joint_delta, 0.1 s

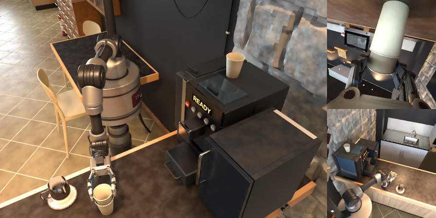R joints 78 79 94 -16 -83 2, 242 -649 128, 47 -88 0, 88 47 0, 71. Torso joints 215. Camera 630 -1165 1027, -20 75 -63, 97 25 -1

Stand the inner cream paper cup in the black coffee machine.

R500500500500500500496
